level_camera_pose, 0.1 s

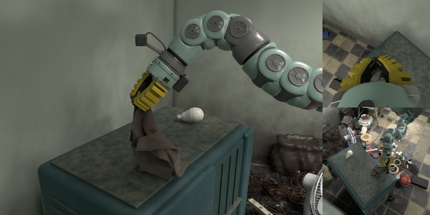R -49 204 613, -66 74 -12, -30 -12 95, 4. Camera 427, 0 34 94, 100 0 0
R488551403434574488470488595004

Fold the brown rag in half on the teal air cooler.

R485554400434574487469489595006
